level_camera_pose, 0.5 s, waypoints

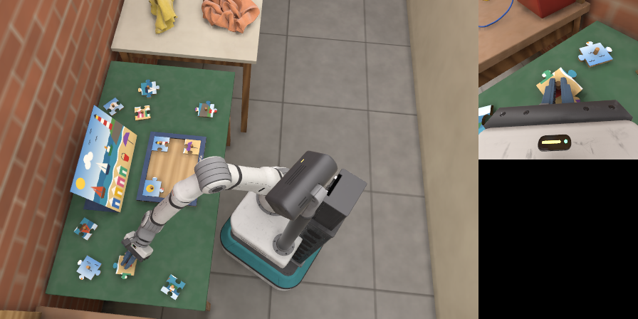R -413 1508 203, -53 60 -59, -75 -1 66, 10. Base. Camera 1560, 1 92 39, 100 -1 0
R397877301447560441425499566010 B500500500

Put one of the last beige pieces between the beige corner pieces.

R409867325447560441425499566000
